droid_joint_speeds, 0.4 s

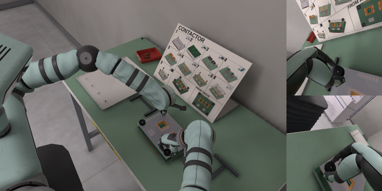R joints 87 60 -75 86 153 -85 -52, 511 -154 918, 0 0 -100, -38 92 0, 15, tips 13 19 105, 13 58 105, 6 37 62. L joints 121 13 -121 58 129 -93 147, 616 22 918, 0 -1 -100, -56 -83 0, 14, tips 12 -20 104, 12 -57 106, 5 -37 62. Torso joints 200. Base. Camera 211 -488 1647, 36 61 -70, 86 -51 0

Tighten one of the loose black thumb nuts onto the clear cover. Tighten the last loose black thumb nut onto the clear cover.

[0.00, 0.00, 0.00, 0.00, -0.01, 0.01, 0.01, 1.00, 0.000, 0.021, -0.003, 0.001, -0.008, -0.003, 0.000, 0.000, -0.010, 0.00, 0.01, 0.00, 0.01, -0.02, 0.01, -0.02, 1.00, 0.003, -0.028, -0.007, 0.005, 0.028, -0.010, 0.000, 0.001, -0.007, 0.000, 0.000, 0.000, 0.000]
